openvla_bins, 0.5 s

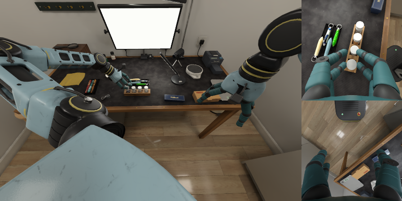R 238 23 341, 0 62 78, -72 -54 43, 112, tips 19 -66 131, 19 66 131, -19 66 131, -19 -66 131. L -153 -110 677, 54 41 73, 23 77 -60, 19, tips 19 18 131, 19 -17 131, -19 -19 131, -19 19 131. Camera 558, 0 -62 -79

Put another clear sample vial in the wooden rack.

128 128 128 128 128 128 255 128 128 128 128 128 128 128 128 128 128 128 128 128 134 135 128 128 128 44 128 128 128 128 128 128 128 129 127 128 127 127
